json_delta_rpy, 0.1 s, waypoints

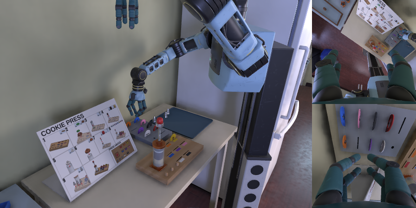R 467 -221 145, 6 10 -99, -88 48 0, 14, tips 19 -15 131, 19 15 131, -19 15 131, -19 -15 131. L 449 194 669, 0 0 -100, 0 -100 0, 112, tips 19 66 131, 19 -66 131, -19 -66 131, -19 66 131. Base. Camera 350 978 745, 1 -91 -41, -100 -2 2

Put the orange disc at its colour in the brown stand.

{"right": {"position": {"x": 31.6, "y": -17.6, "z": -5.7}, "rotation": {"roll": 2.2, "pitch": -1.5, "yaw": -3.9}, "grip": 0.13, "index": {"index_x": 0.0, "index_y": 0.1, "index_z": 0.1}, "middle": {"middle_x": 0.0, "middle_y": 0.4, "middle_z": 0.2}, "ring": {"ring_x": 0.0, "ring_y": 0.1, "ring_z": 0.1}}, "left": {"position": {"x": -0.1, "y": 0.9, "z": 0.0}}, "base": {"forward": 0.1, "left": 0.0, "turn_left": 0.0}}
